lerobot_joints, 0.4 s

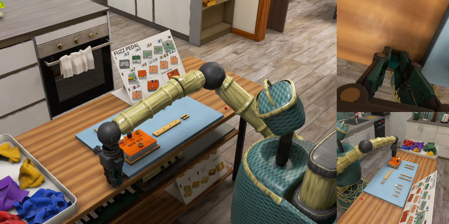R joints 131 -17 76 79 -45 -76 83, 509 429 24, 0 0 -100, 4 -100 0, 18. Torso joints 280. Base. Camera -418 999 1080, 60 -56 -57, -68 -73 0
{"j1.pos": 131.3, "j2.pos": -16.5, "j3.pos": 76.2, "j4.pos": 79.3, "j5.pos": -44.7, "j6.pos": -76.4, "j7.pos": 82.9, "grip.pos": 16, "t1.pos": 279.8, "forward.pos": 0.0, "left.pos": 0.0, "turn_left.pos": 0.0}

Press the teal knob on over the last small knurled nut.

{"j1.pos": 132.8, "j2.pos": -16.1, "j3.pos": 77.0, "j4.pos": 77.9, "j5.pos": -43.3, "j6.pos": -78.3, "j7.pos": 81.8, "grip.pos": 0, "t1.pos": 279.8, "forward.pos": 0.0, "left.pos": 0.0, "turn_left.pos": 0.0}
